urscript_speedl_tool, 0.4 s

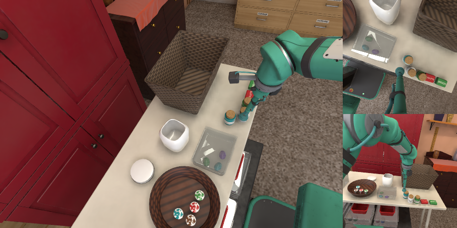R 183 609 367, -8 99 11, -9 -12 99, 40. Camera 714, -11 83 55, 99 13 0

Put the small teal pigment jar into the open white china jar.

speedl(in_tool([0.026, 0.046, 0.015, 0.13, -0.09, 0.02]), a=5)
rq_move(255)
